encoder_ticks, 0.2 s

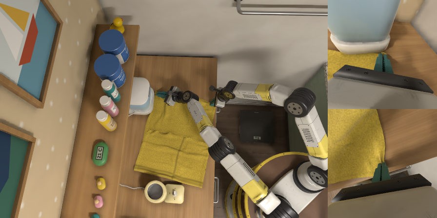R joints 3 46 13 87 -15 34 -22, 732 -52 896, 24 19 -95, 62 -79 0, 2. L joints 1 79 27 37 -96 41 79, 997 151 898, 74 33 -58, 41 -91 1, 4. Camera 387 450 2526, 30 -15 -94, -64 -76 -8
2078,2570,2198,3041,1875,2435,1795,2,2063,2945,2357,2470,961,2518,2942,4

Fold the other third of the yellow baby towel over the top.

2078,2573,2197,3041,1874,2433,1795,0,2064,2949,2359,2465,965,2517,2937,0
